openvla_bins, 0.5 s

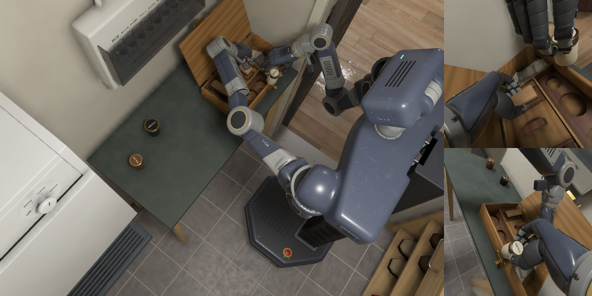R 200 -286 1317, -8 36 93, -100 -6 -6, 32, tips 15 22 124, 22 68 126, 4 70 125, -12 63 121, -28 65 109. L 81 -337 1404, 3 37 93, -66 70 -26, 29, tips 15 -26 125, 21 -70 125, 4 -70 125, -13 -69 121, -27 -67 110. Base. Camera 2120, 3 -36 -93

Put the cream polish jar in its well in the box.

128 128 128 128 128 128 47 128 128 128 128 128 128 128 128 128 128 128 128 128 128 128 128 130 134 128 126 123 37 128 128 128 128 128 128 128 128 128 128 128 128 128 128 128 128 128 128
